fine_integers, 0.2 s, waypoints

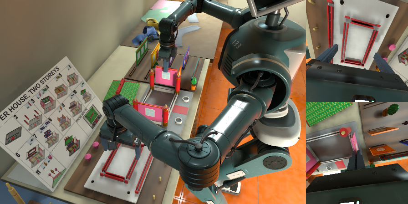R 397 -94 127, 0 0 -100, -1 -100 0, 3. L 430 371 72, 0 0 -100, 100 -1 0, 110. Base. Camera 170 835 749, 23 -72 -65, -95 -30 0
39652,-9438,12720,31409,-135,-2,268,42965,37089,7203,22293,22101,8,10951,0,0,0

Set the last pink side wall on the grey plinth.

39685,-9207,12620,31326,-134,40,37,42964,37085,7204,22294,22101,8,10951,-2,0,0
